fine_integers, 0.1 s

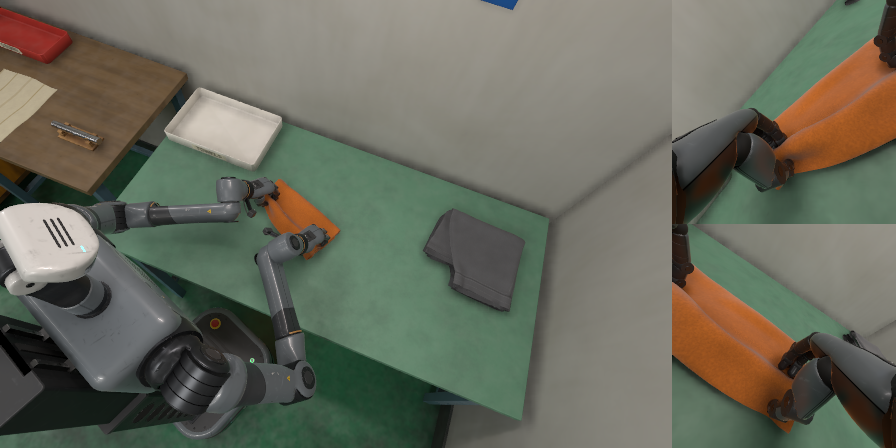R 541 -87 22, 6 0 -100, 100 -7 6, 46, tips 16 15 123, 26 77 124, 6 77 124, -15 75 121. L 558 131 21, 5 0 -100, -100 6 -5, 13, tips 18 -37 120, 25 -66 123, 6 -67 123, -14 -65 121. Base. Camera 178 -403 1162, 38 24 -90, 65 -75 8
54082,-8661,2179,22687,21181,664,4566,1638,1486,12322,2629,7702,12443,560,7704,12389,-1506,7472,12133,55793,13090,2127,-21276,22628,-532,1264,1842,-3725,12001,2525,-6572,12346,560,-6705,12317,-1422,-6524,12072,0,0,0

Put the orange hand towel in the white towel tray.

54042,-8757,1467,22751,21205,532,2678,1638,1986,12322,2645,7374,12440,560,7304,12389,-1406,6872,12133,55689,13225,1493,-21323,22677,-365,13,1940,-5111,11503,2425,-5072,11946,560,-5968,12193,-1435,-6170,12067,12,0,5
